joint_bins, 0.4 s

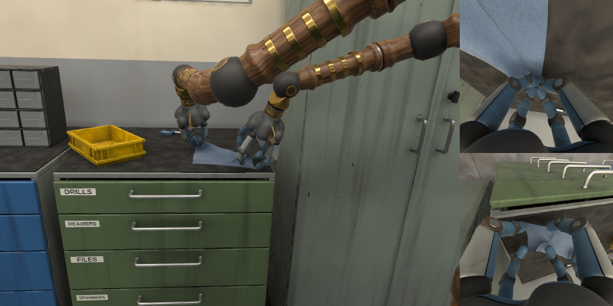R joints -32 70 -98 57 55 -57 58, 516 499 985, 30 30 -91, 65 64 42, 64, tips 0 -41 179, 42 0 179, 0 42 179, -42 0 179. L joints 78 52 -72 69 63 -69 -63, 705 687 988, 40 -14 -91, -63 68 -38, 4, tips 0 12 180, 11 2 179, -1 -11 181, -13 -3 180. Torso joints 560. Camera -518 647 1344, 95 -7 -31, -6 -100 3

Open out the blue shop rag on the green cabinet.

128 128 128 128 128 128 128 92 128 128 128 128 128 128 128 128 128 128 128 128 127 129 128 128 128 128 128 83 128 155 131 161 128 132 128 93 132 95 128 132 128
